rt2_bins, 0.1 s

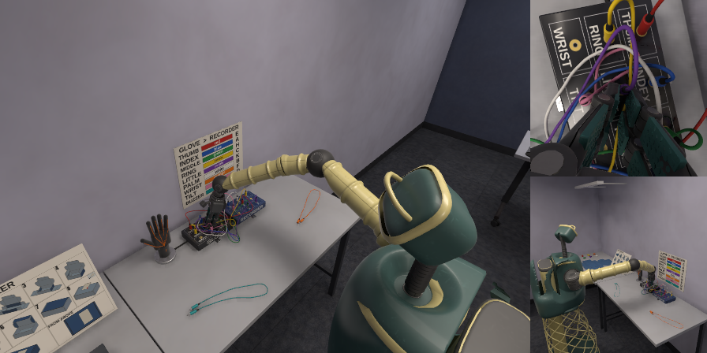R 976 -50 67, 13 26 -96, 89 -46 0, 11. Base. Camera -9 565 1152, 58 -58 -58, -70 -72 3

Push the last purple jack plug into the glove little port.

0 128 128 128 129 129 128 198 128 128 128
